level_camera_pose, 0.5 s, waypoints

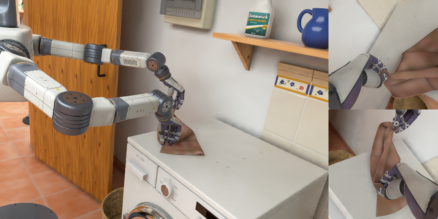R 58 492 1023, 1 100 1, 50 -1 87, 5, tips 15 33 125, 21 54 126, 4 53 126, -12 50 122, -28 50 109. L 94 409 1226, 0 100 0, -100 0 -7, 0, tips 19 -48 121, 22 -62 125, 3 -48 124, -12 -51 122, -28 -53 109. Base. Camera 1361, 4 33 94, 99 -11 0
R515623506501600501550499587005t500500500i500500500m500500500r500500500l500500500 L523602556500600500400500493000t500500500i500500500m500500500r500500500l500500500 B500500500

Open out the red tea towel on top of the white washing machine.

R514624505500600500550500587000t504535484i498480492m501489495r500498500l500498500 L524602557500600500400500492000t500480489i499515495m501506497r500499500l500499500
